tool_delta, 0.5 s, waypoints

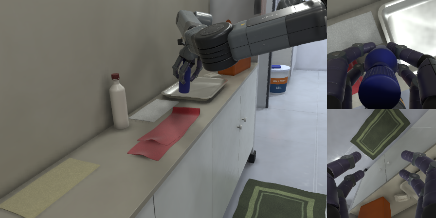R 547 196 1310, 0 100 0, -95 0 -31, 79, tips 22 -49 176, 22 49 176, -22 49 176, -22 -49 176. L 75 341 1278, -28 91 30, 74 1 67, 20, tips 23 18 174, 22 -21 174, -22 -27 176, -22 26 175. Camera 1320, -2 36 93, 100 7 0

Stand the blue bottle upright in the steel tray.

R500500500500500500501t500500500i500501500m500501500r500499500 L554682522491499520485t498486494i500522491m500528489r500472489
